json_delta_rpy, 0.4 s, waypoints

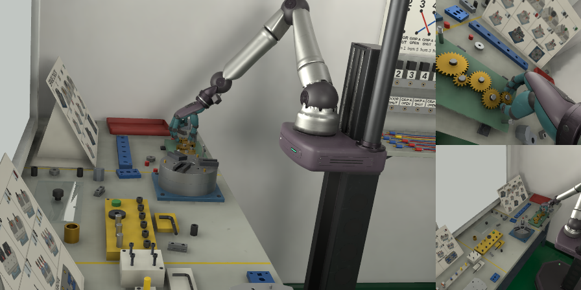R 427 -262 41, 0 0 -100, 100 -7 0, 27, tips 16 26 124, 23 68 125, 7 68 125, -10 43 56, -22 42 51. Base. Camera 830 1627 631, -26 -92 -30, -97 23 11

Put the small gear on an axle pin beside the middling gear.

{"arm": {"position": {"x": 0.6, "y": -0.5, "z": -5.3}, "grip": 0.13, "thumb": {"thumb_x": 2.1, "thumb_y": 14.1, "thumb_z": -3.4}, "index": {"index_x": -1.1, "index_y": -7.8, "index_z": -2.0}, "middle": {"middle_x": -0.1, "middle_y": -5.0, "middle_z": -1.5}, "ring": {"ring_x": -0.5, "ring_y": -0.5, "ring_z": 0.3}, "little": {"little_x": 0.6, "little_y": -0.8, "little_z": -0.1}}}
